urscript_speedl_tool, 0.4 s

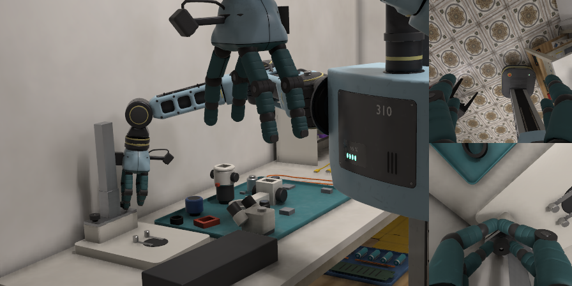R -224 482 1649, -14 99 -2, 23 1 -97, 0, tips 18 -8 127, 19 3 125, -19 18 131, -19 -16 131. L 36 137 771, 0 100 0, -47 0 88, 112, tips 19 66 131, 19 -66 131, -19 -66 131, -19 66 131. Base. Camera 567, -1 20 98, 100 5 0

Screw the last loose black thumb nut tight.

speedl(in_tool([0.001, 0.003, 0.000, 0.02, 0.01, 0.06]), a=5) # right
rq_move(255) # right
set_thumb([0.000, -0.009, 0.003]) # right
set_index([0.000, 0.008, 0.005]) # right
set_middle([0.000, 0.013, 0.009]) # right
set_ring([0.000, -0.014, 0.009]) # right
speedl(in_tool([0.000, 0.000, 0.000, 0.00, 0.00, 0.00]), a=5) # left
rq_move(0) # left
set_thumb([0.000, 0.000, 0.000]) # left
set_index([0.000, 0.000, 0.000]) # left
set_middle([0.000, 0.000, 0.000]) # left
set_ring([0.000, 0.000, 0.000]) # left
set_base([0.000, 0.000, 0.000])
